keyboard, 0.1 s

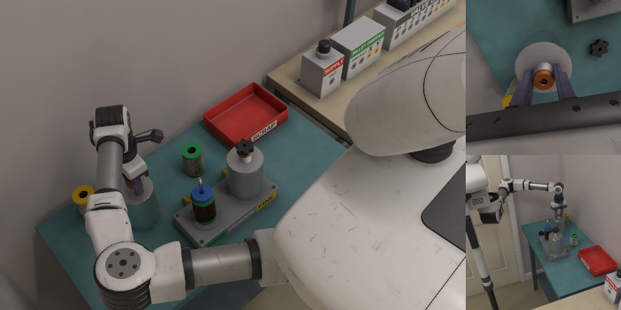R -278 948 680, 0 100 0, 65 0 -76, 32. Base. Camera 1091, -3 78 63, 100 4 0

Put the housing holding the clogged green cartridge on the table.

> f2 s1 x31
